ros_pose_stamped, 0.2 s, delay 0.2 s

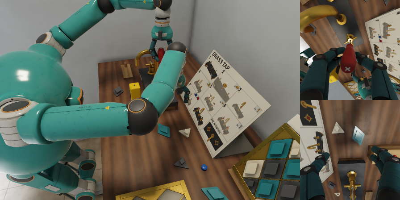R 557 -78 151, 0 0 -100, -100 -1 0, 104, tips 0 -61 146, 12 60 147, -12 60 147. L 551 90 277, 0 -1 -100, 89 -46 1, 17, tips 0 17 145, 12 -19 146, -12 -15 145. Base. Camera 342 -656 692, 15 74 -65, 98 -21 -2
right_pose: {position: {x: 0.5568, y: -0.0783, z: 0.1507}, orientation: {x: -0.711, y: 0.704, z: 0.000, w: 0.000}}
right_gripper: {position: 0.1036}
right_thumb: {thumb_x: 0.0000, thumb_y: -0.0606, thumb_z: 0.1459}
right_index: {index_x: 0.0115, index_y: 0.0602, index_z: 0.1466}
right_middle: {middle_x: -0.0115, middle_y: 0.0600, middle_z: 0.1469}
left_pose: {position: {x: 0.5513, y: 0.0901, z: 0.2769}, orientation: {x: 0.856, y: 0.518, z: 0.001, w: 0.003}}
left_gripper: {position: 0.0170}
left_thumb: {thumb_x: 0.0000, thumb_y: 0.0171, thumb_z: 0.1448}
left_index: {index_x: 0.0115, index_y: -0.0186, index_z: 0.1463}
left_middle: {middle_x: -0.0115, middle_y: -0.0154, middle_z: 0.1454}
base: {forward: 0.0000, left: 0.0000, turn_left: 0.000}

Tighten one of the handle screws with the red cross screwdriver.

right_pose: {position: {x: 0.5569, y: -0.0783, z: 0.1507}, orientation: {x: -0.711, y: 0.704, z: 0.000, w: 0.000}}
right_thumb: {thumb_x: 0.0000, thumb_y: -0.0608, thumb_z: 0.1459}
right_index: {index_x: 0.0115, index_y: 0.0598, index_z: 0.1462}
right_middle: {middle_x: -0.0115, middle_y: 0.0602, middle_z: 0.1461}
left_pose: {position: {x: 0.5507, y: 0.0903, z: 0.2729}, orientation: {x: 0.993, y: 0.115, z: 0.000, w: 0.001}}
left_gripper: {position: 0.0023}
left_thumb: {thumb_x: 0.0000, thumb_y: -0.0078, thumb_z: 0.1329}
left_index: {index_x: 0.0115, index_y: 0.0064, index_z: 0.1354}
left_middle: {middle_x: -0.0115, middle_y: 0.0006, middle_z: 0.1392}
base: {forward: 0.0000, left: -0.0001, turn_left: 0.001}
